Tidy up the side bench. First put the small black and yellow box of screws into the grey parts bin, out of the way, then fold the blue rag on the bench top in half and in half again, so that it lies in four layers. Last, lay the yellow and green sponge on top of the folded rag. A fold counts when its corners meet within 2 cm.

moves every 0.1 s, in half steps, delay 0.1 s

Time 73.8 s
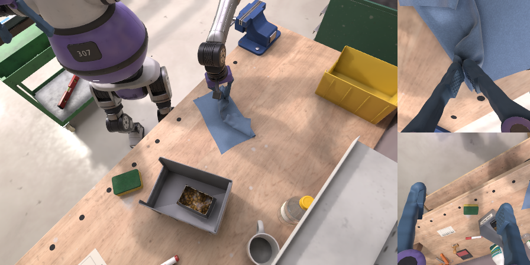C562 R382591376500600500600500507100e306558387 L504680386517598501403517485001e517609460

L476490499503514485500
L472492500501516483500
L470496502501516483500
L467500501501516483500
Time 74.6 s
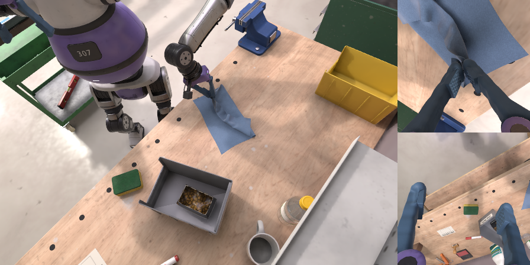C562 R382591376500600500600500507100e306558387 L490679387544590494411544509001e516608448

L471508503499518483500e492498460
L474512503497516481500e491498458
L474514501496516483500e490502457
L474516501497516484500e487506456
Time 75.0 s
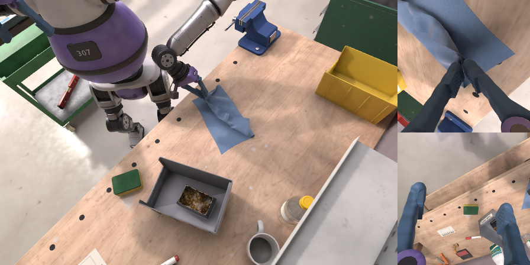C562 R382591376500600500600500507100e306558387 L485681388554583487419555518001e514608439

L477518501496514485500e487510459
L482518500494512487500e486510462
L488516502497512487500
L493516501497510490500
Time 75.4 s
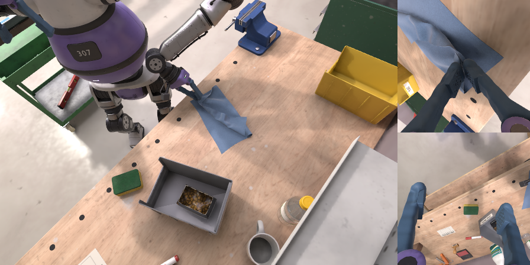C562 R382591376500600500600500507100e306558387 L480685388561576478428565524001e511610431

L496514501496508493500
L497512503498508494500
L498508501498506494500
L500506500
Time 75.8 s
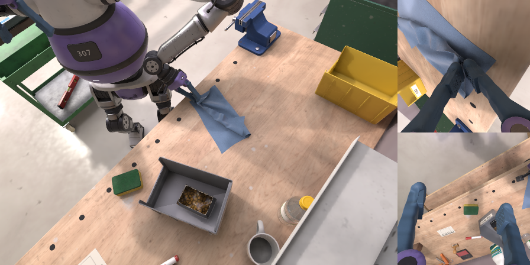C562 R382591376500600500600500507100e306558387 L479688388564572472433569528001e510612428

L500504500
hold
hold
hold
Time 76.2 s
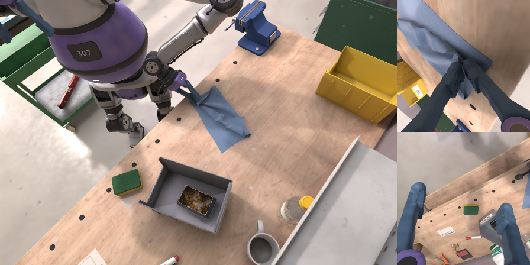C562 R382591376500600500600500507100e306558387 L479688388564571471434570527001e510612428

hold
hold
hold
L498500501
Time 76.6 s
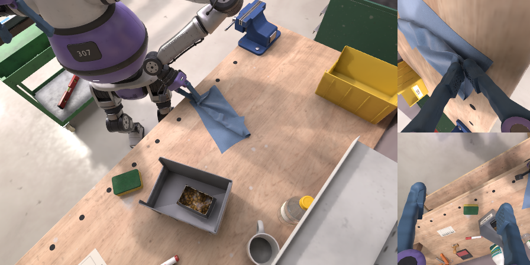C562 R382591376500600500600500507100e306558387 L479688388564571471434570528001e510612428

L496498501
L493498501
L493498504
L494498502
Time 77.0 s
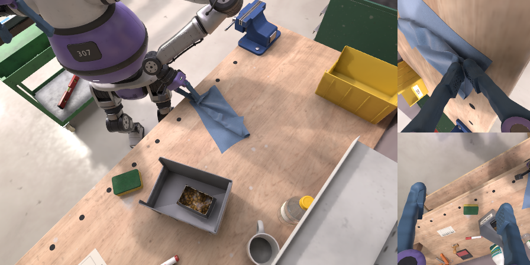C562 R382591376500600500600500507100e306558387 L478688388564571471434570528001e510612427

L496498501500500500515
L497498500500500500507
hold
L500500500
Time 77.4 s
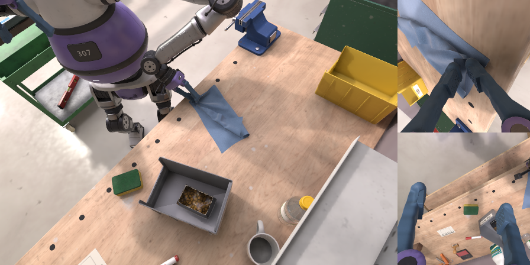C562 R382591376500600500600500507100e306558387 L477688389564571472434570528016e509612426

hold
hold
L500500500500500500508
hold
hold
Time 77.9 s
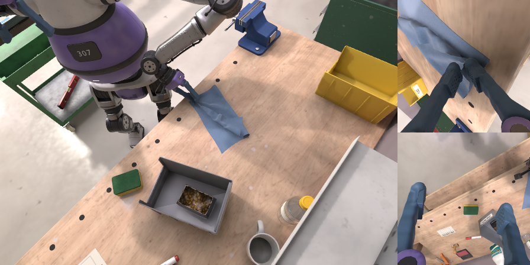C562 R382591376500600500600500507100e306558387 L477688389564571471434570528008e509612426

hold
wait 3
L497498500
L494494500
L491488502
